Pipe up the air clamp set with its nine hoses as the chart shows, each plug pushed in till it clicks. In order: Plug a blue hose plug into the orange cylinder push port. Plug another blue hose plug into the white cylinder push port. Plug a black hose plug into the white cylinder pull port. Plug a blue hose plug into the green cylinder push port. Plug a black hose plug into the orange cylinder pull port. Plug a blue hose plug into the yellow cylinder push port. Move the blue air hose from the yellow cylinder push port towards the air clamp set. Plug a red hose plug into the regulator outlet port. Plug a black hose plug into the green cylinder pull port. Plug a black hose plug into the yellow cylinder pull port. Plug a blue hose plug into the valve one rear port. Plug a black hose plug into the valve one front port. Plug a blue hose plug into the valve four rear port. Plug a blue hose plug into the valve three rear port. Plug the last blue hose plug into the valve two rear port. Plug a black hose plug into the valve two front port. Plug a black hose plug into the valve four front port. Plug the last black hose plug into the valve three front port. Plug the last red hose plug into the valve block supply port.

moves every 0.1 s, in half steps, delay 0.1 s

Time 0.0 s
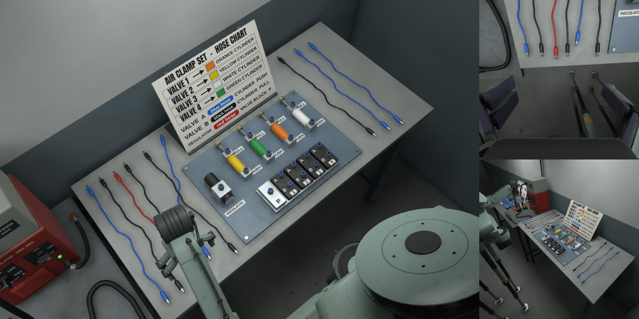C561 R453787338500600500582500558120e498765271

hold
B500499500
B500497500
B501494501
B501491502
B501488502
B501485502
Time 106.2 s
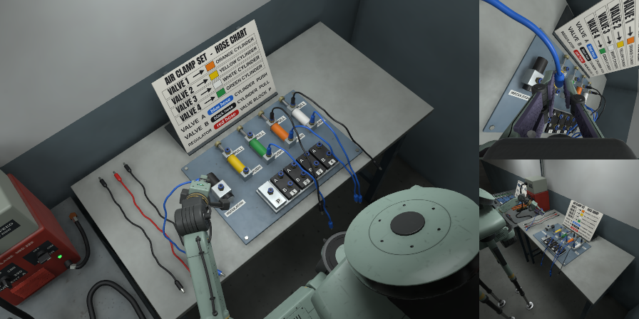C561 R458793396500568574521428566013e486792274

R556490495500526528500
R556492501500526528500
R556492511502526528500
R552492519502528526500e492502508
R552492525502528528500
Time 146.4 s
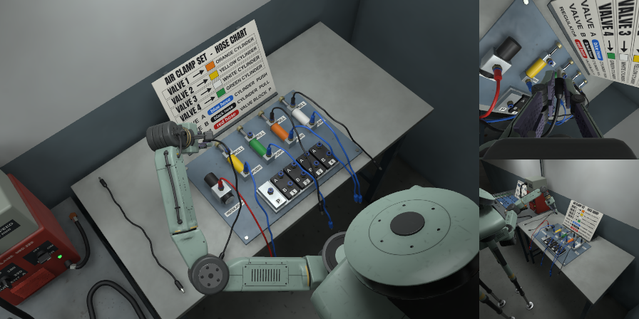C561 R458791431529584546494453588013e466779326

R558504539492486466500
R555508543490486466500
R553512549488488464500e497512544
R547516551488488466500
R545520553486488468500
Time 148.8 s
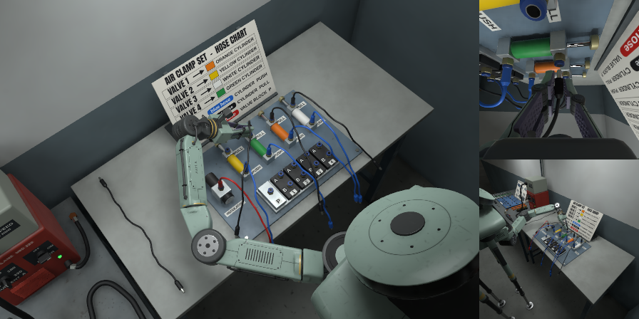C561 R489820459569562537452500588014e464800350

R498508500e500502500
R500510500
R500510500
R500510500
R500510500
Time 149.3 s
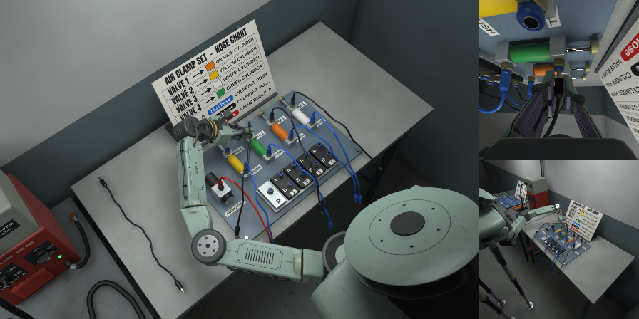C561 R489822460569562537452500588014e464801350

R498512500
R498512500
R500514500
R500514500
R500516500
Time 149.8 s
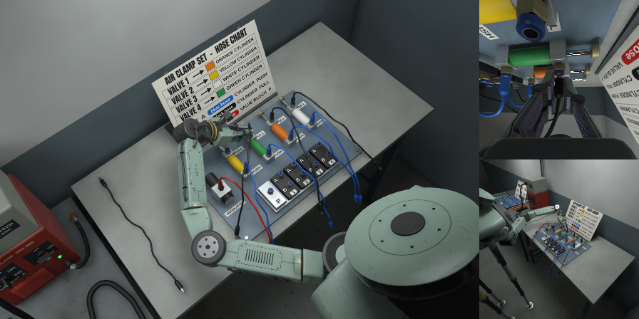C561 R489824459570561538452500588013e464802349

R500518500
R500520502
R500520502496500502500
R500520500
R500524500
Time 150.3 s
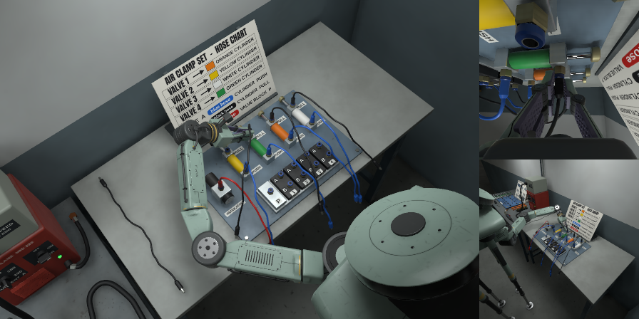C561 R489825459570561538452500588013e464804349

R500528500
R500502502498500502500
hold
hold
hold
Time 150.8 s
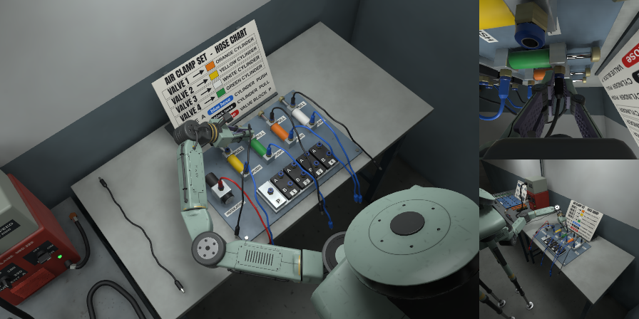C561 R489825459570561538452500588013e464804349

hold
hold
R498500500498500502500
hold
hold
R500500500498500500515
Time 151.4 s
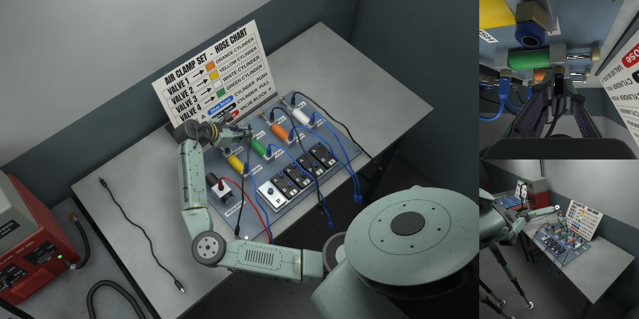C561 R489825459569561538452500588013e464803349

R500500500498500500512
hold
hold
R498496498
R484484490
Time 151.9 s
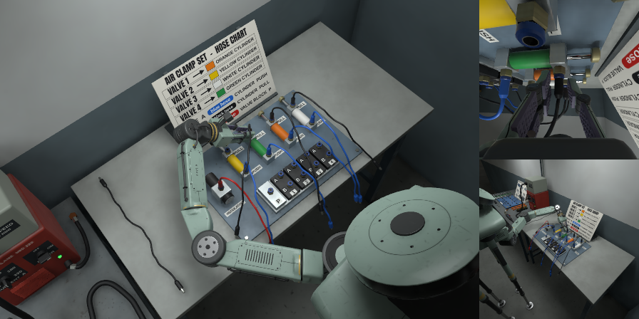C561 R489825459569562537452501588026e464803349

R466468482
R452448473
R446432469e500462492
R454416473502502504500e502448498
R460406478504502508500e504442502
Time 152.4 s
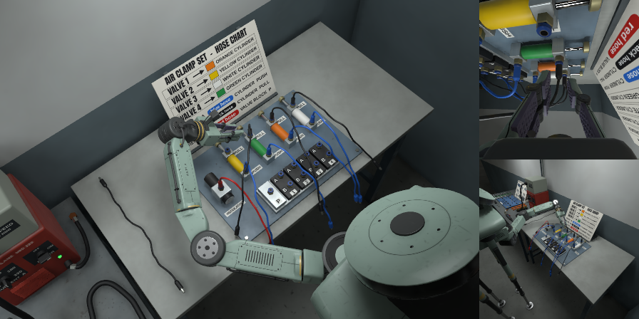C561 R478813454569562537452500588026e464798348

R458418483510504516500e504446504
R446436483514508526500e506450502
R438456483516510530500e506460502
R436470483516510532500
R434482481514512534500
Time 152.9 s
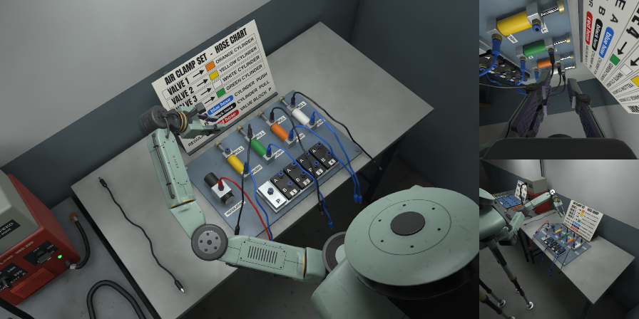C561 R464795449559570541460481590026e465784348

R434488481514512534500
R434490483512512534500
R434492483510512534500
R436496483510514534500e506478492
R434498481510514534500
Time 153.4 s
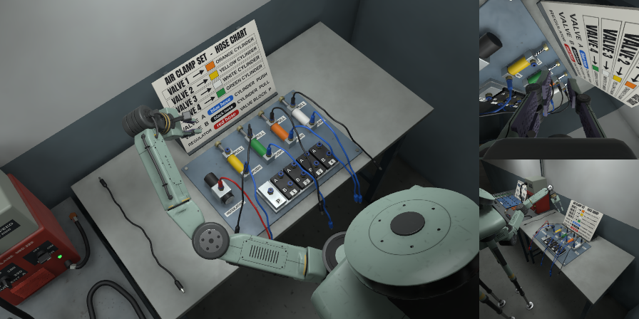C561 R448792445542579544477462590026e466779347

R432500479508514534500
R434502481506514534500
R434506481504514536500
R434508481504514536500
R434510481504516534500
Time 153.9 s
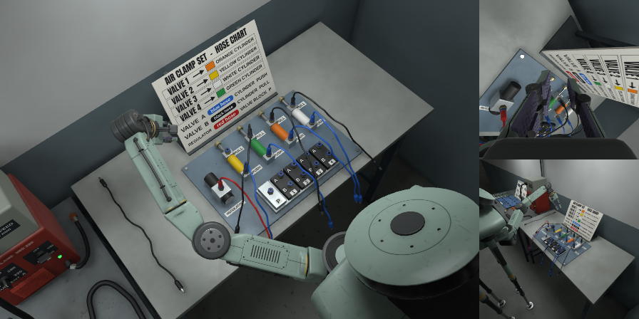C561 R428792439521586547506451587026e467776346

R436514481502516534500e500496488
R436516481500516536500e500496486
R436518479500516536500e498500484
R438520479498516534500
R436522479498516534500
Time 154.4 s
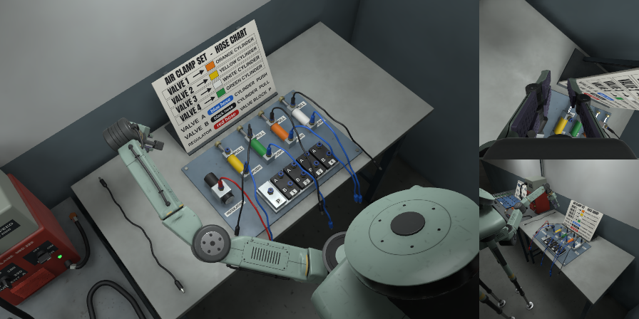C561 R411796434501588547534456583026e467775344

R440524481496516534500
R440526481494516534500
R438526481494516534500
R440526479492514534500e498506480
R440528479490514534500
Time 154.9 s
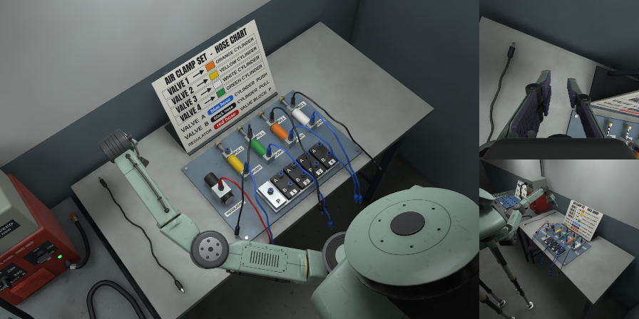C561 R394803429480587545558473577026e466778341

R440528481490516534500
R442532483490516532500
R444536483488514532500
R444540485486514532500
R446546487486514532500
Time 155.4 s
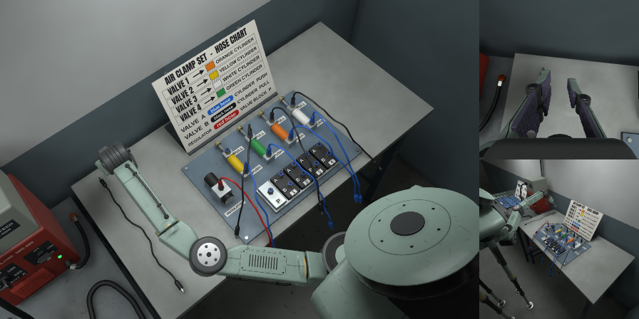C561 R378811424461582541572500569026e465782337

R446560491486512530500e496524494
R448576495488510526500
R464574502492506514500
R482568508496502506500
R494538508
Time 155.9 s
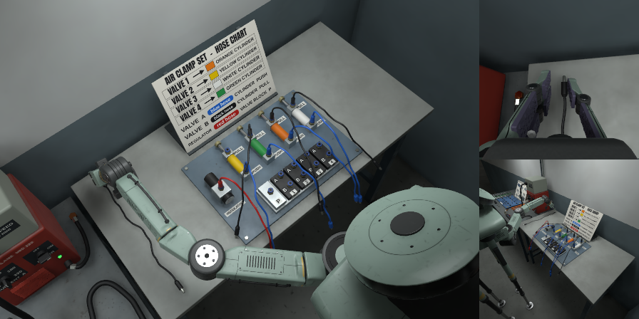C561 R366828423448577537576522561026e463791338

R498514502
hold
hold
R500516500
R500532498502498498500
R500538498
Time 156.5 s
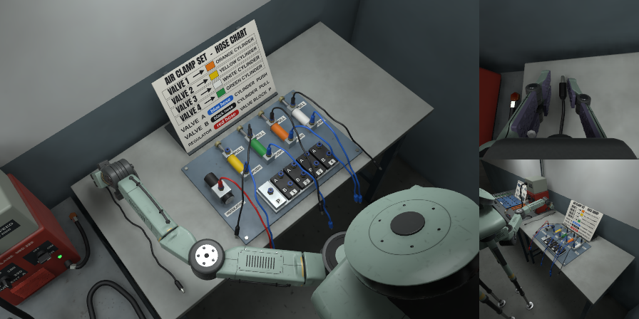C561 R366832424447576537576523561026e463794339

R500532500
R500522502
R500518500
hold
hold
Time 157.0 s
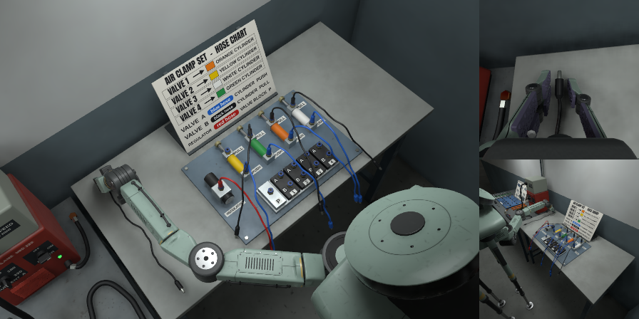C561 R366840424448577537576522562026e463798338

hold
R500502500500500500474
hold
hold
hold
hold
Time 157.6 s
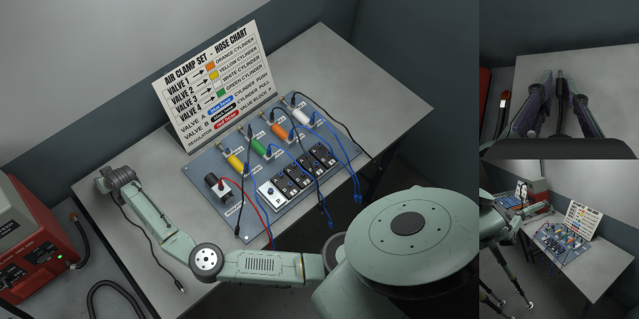C561 R365840423447576537575522562020e463798338

hold
hold
hold
hold
hold
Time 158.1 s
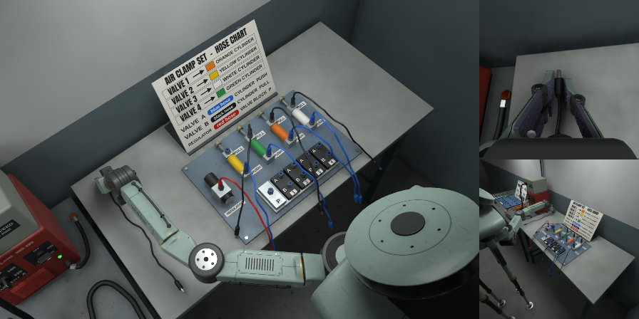C561 R366840423447576537575522562014e463798338

R506476500e500478496
R510448494
R516418486504498494500
R524406484506494486500
R534410486510490478500
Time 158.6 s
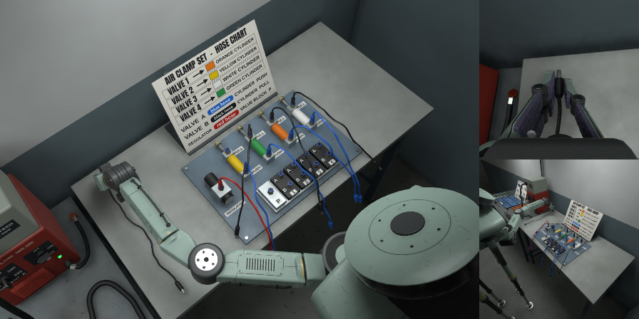C561 R368831422448577538575520562013e463793336

R544420487514488472500
R550432487516486468500e506460490
R554444489516486466500
R560454489514486466500
R564460491512486466500
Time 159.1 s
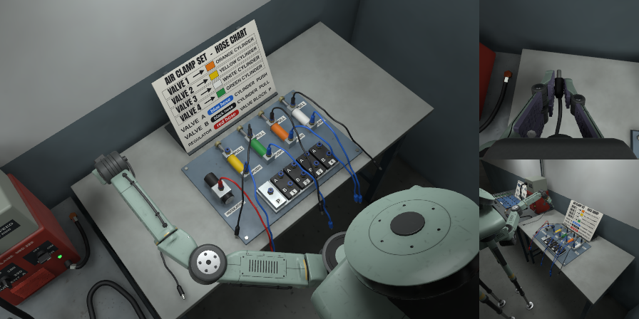C561 R379811418464583542570494572013e465783332

R568466491510484466500
R570470493510484464500
R572474495508484464500
R572476493506484464500e506486482
R574478493506484464500e504484482
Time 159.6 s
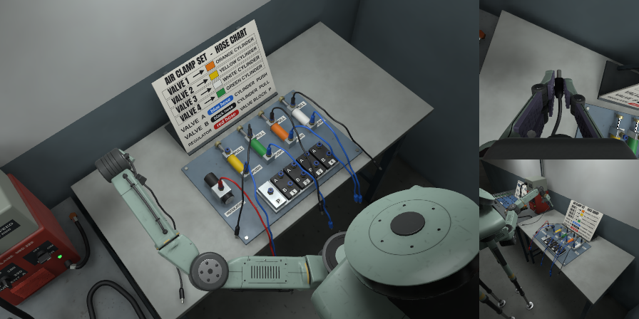C561 R397802416483587546553469579013e466779327

R570478493504484464500
R570478495504484464500
R570478495502484464500
R570480497500484464500
R570480499500484462500
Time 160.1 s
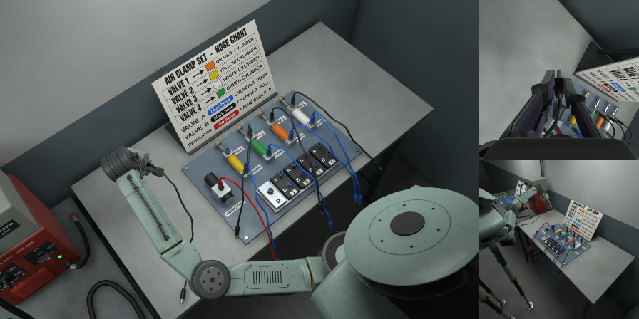C561 R416796414504588547528453584013e467777321

R572482503498484462500e502496494
R570484507496484462500e504496494
R570488513496484464500e498498502
R568492519494484464500e498504504
R568496525492484464500e496504512
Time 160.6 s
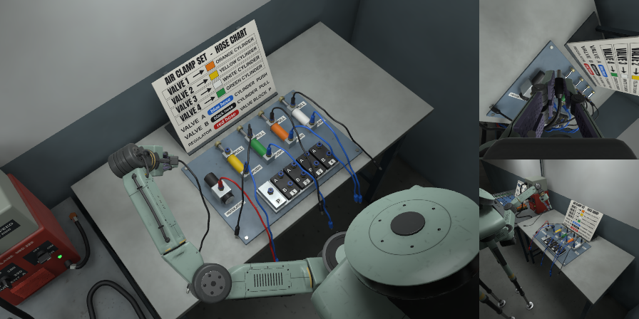C561 R434791415525585547499452588013e467777319

R564498531492486464500e496506516
R560504539492486464500e494508524
R557508543490486464500
R553512549488486466500
R549516553488488466500
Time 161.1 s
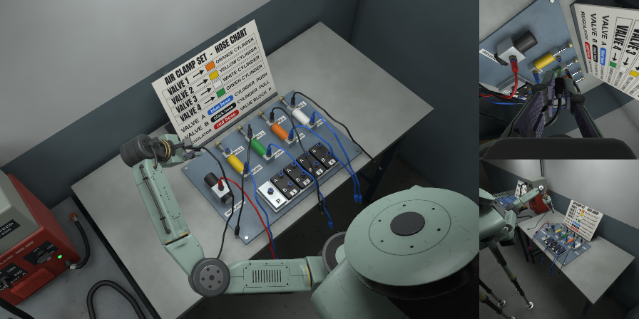C561 R451792424545578544473464589013e466778324

R547522553486488466500e493518544
R543528551486488466500e494518538
R543540551486490468500
R541556552486490468500
R533574542488492476500
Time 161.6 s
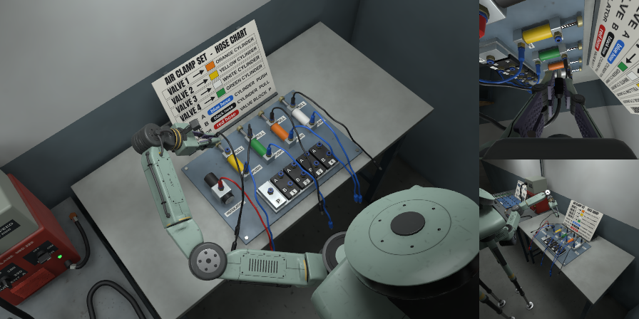C561 R463797436561568541457486589013e464784336

R522588528490494484500e494548514
R510578512e496538502
R504558504e498528494
R500530500
hold
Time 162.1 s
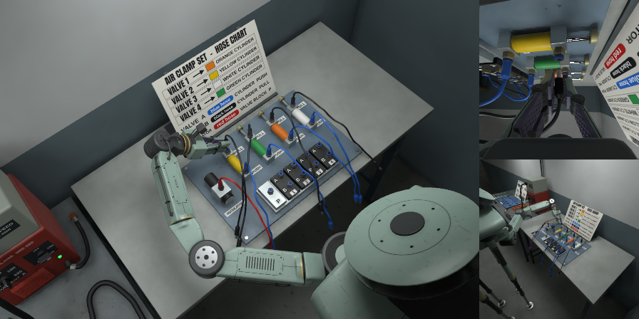C561 R469817444569562538452501587013e463795339

hold
R500500498
hold
hold
hold
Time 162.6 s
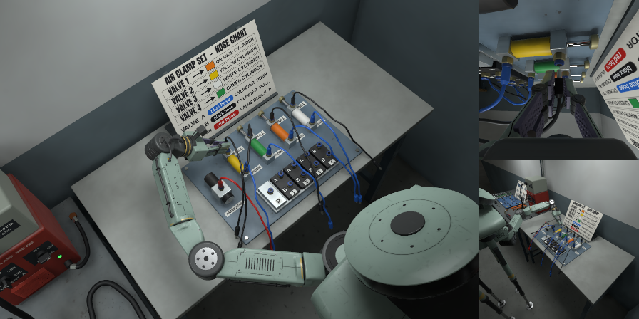C561 R469819444569562538451500587013e463796339

hold
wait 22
R500502500
R500504500
R500506500
R500508500
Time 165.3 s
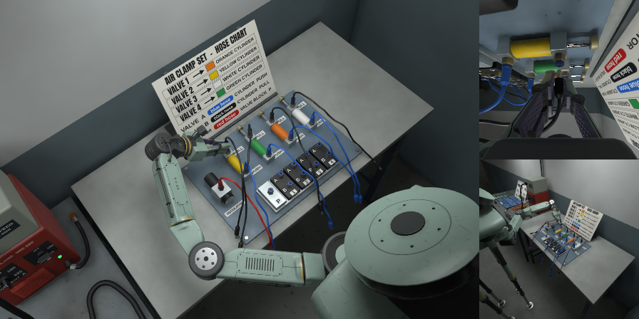C561 R469820444569562538451500587013e463796339

R500508500
R500508500
R500510500
R500510500
R500510500
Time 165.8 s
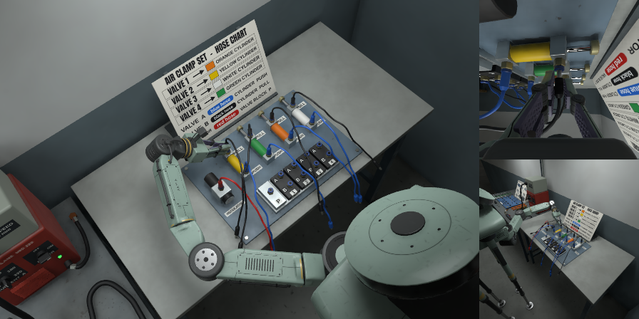C561 R469822444569562538451500587013e463797339

R500510500
R500512500
R500514500
R500514500
R500514500
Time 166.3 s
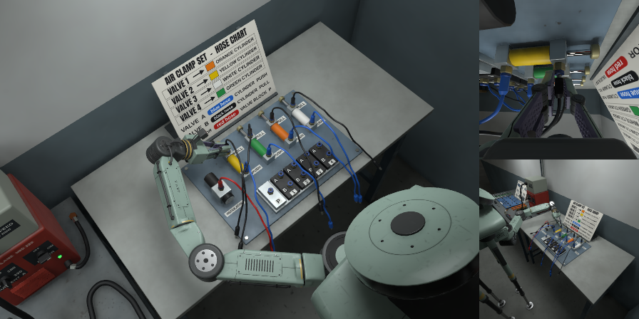C561 R469824444569561538451500587013e463799338

R500518500
R500520500
R500522500
R500520500
R500522500
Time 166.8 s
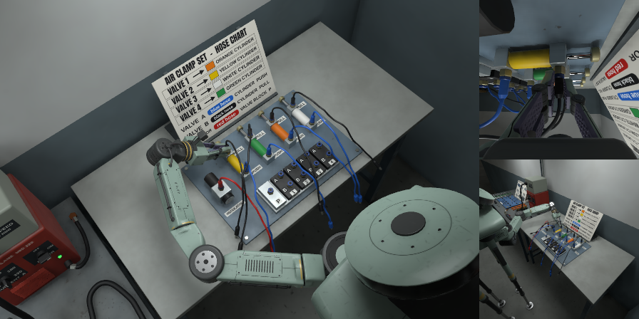C561 R469825444569561539451500587013e463800338

R500526500
R500502502498500502500
hold
hold
hold
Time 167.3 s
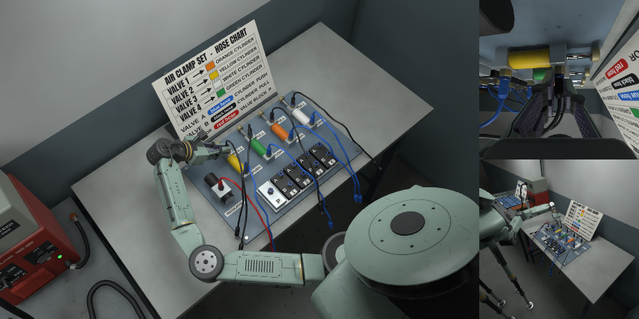C561 R469825444569561539451500587013e463800338

hold
hold
R500500500498500502500
R500498500
hold
hold
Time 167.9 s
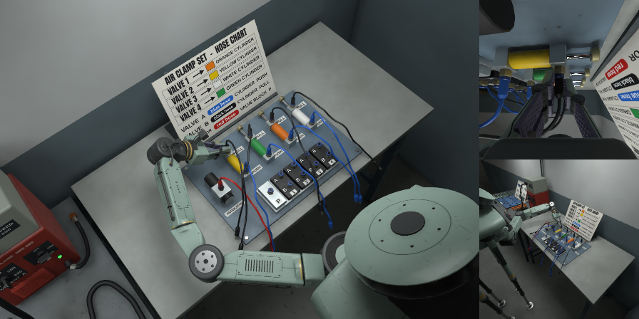C561 R469825444569562538451500587014e463800338

R500498500500500500514
R500498500500500500512
hold
hold
R490492494
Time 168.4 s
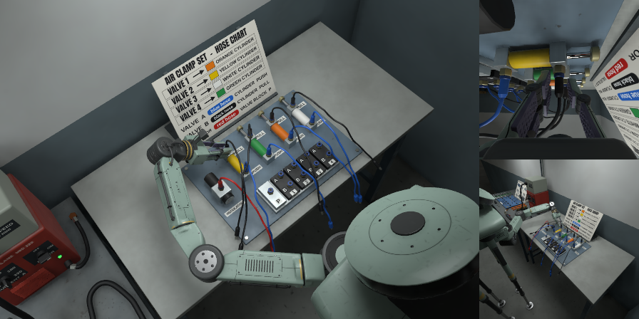C561 R469825444569562538451500587026e463800338

R474478484
R462460474502502502500
R462448470506506506500
R468446470512512514500e500466496
R480458476516518520500e502470492
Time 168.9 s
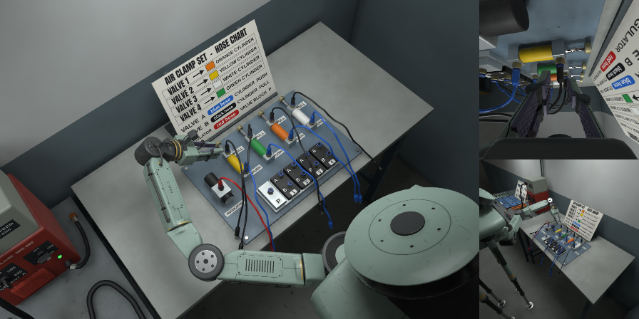C561 R461816438568563539454495589026e463796338

R490466482520520524500e502478486
R494468484520520524500
R498466484520520526500
R502466484520522526500
R504466484520524526500
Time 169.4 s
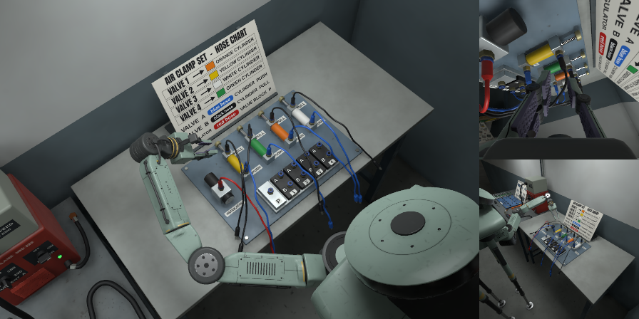C561 R459806434560570539474470592026e463790334

R506466484518522524500
R508468486518522524500
R510468488516524524500e504482488
R510466488516524524500e504476490
R512466486516524524500
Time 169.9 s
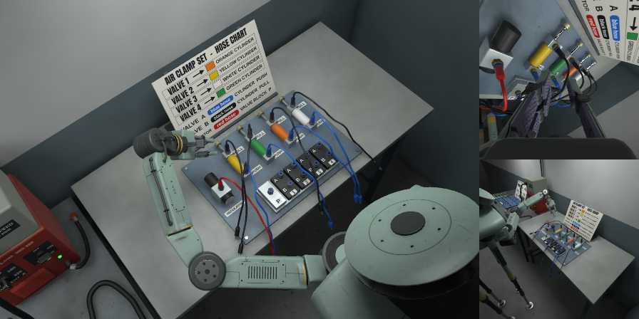C561 R461798430553575540500453588026e464787330

R514464484516524524500
R514460484514522522500
R512466486510516516500
R506484492504508508500
hold
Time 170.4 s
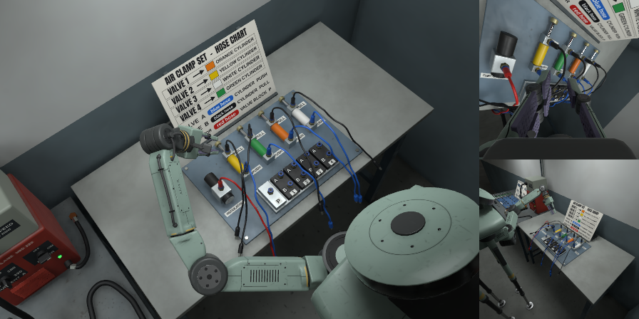C561 R464788426545579541527444579026e465782326

R500502502
hold
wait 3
R500502500
hold
hold
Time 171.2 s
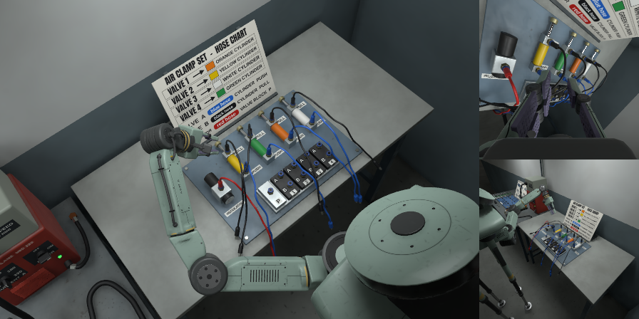C561 R464788426545580540528444578026e465782327

hold
B497499497
B489497489
R502498500 B477493477
R504496500500500500500 B464490466
B453487455
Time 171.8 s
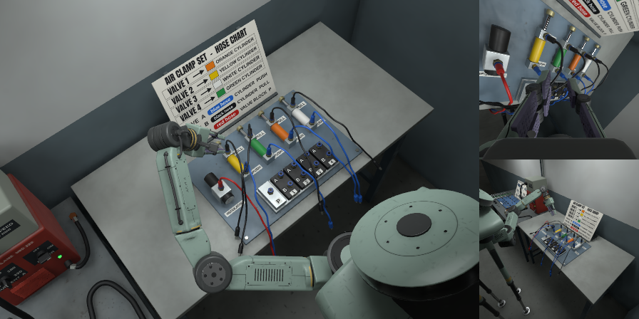C561 R472789428547579539531444577026e470782328

B446486448
B440485441
R502498498 B437484439
B437484439
B440485442
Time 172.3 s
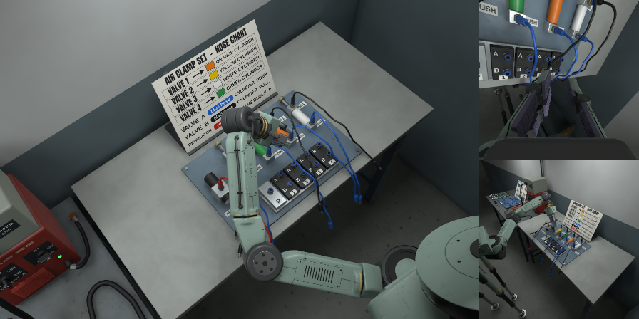C561 R519789432553579530544444571026e504782335

B444486445
B452488453
B463490463
B474493474
B486496486
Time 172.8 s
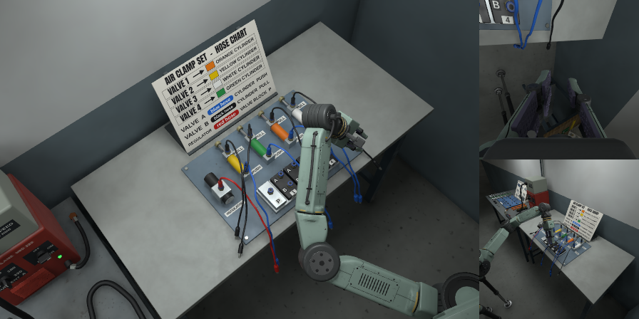C561 R577788425558580518558445560026e537782334

hold
hold
hold
hold
hold
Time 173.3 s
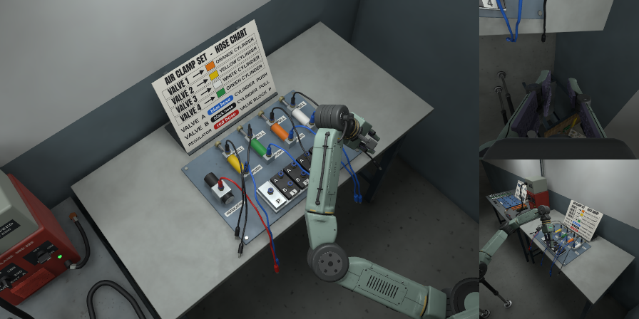C561 R582789424558579517559444559026e541782334

hold
hold
R502526484504504502496
R506552466512508504500
R505566456520512506500
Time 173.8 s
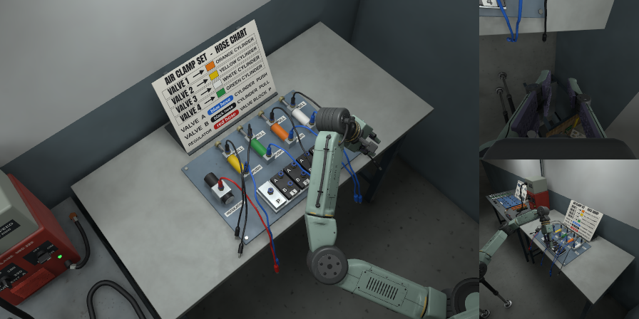C561 R583790423558580517560444558025e540784332

R505566458526518510500e477560436
R503568458528522512500e483560438
R504566460528520512500
R502570462528520514500
R500568464528520514500
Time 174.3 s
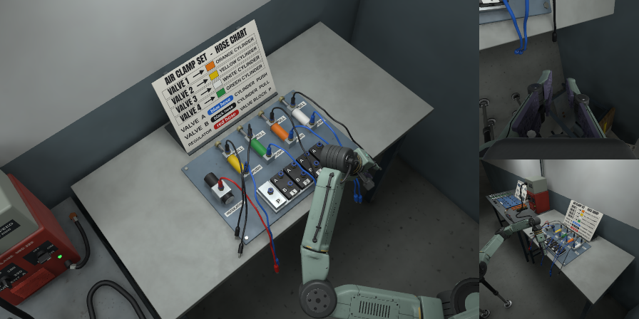C561 R584810410554579528573439531022e535801316

R498572466526522516500e503570444
R496574472526522516500e507564444
R492574478526520516500
R488574482526520518500
R484574488526520518500
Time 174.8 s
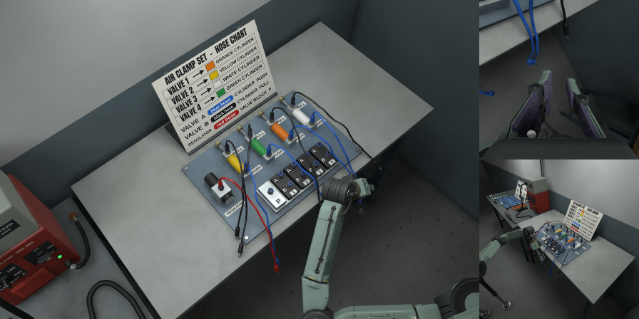C561 R583828404550578538583445503022e536820301

R480576496526520520500
R480574504524520520500e524554470
R480576510524520520500e526550472
R484578516522518520500
R492582522520514520500
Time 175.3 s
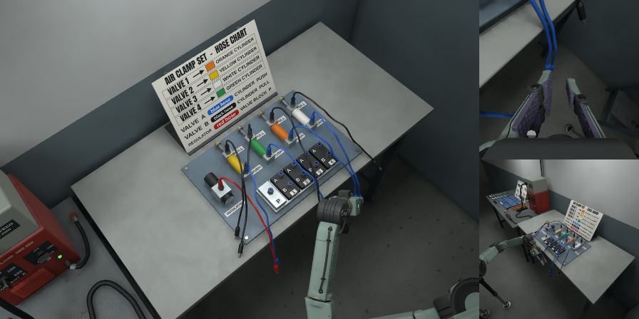C561 R578849404545575548589464473022e542837291

R506572528514510514500
R514556528
R512532518
R504510506
hold
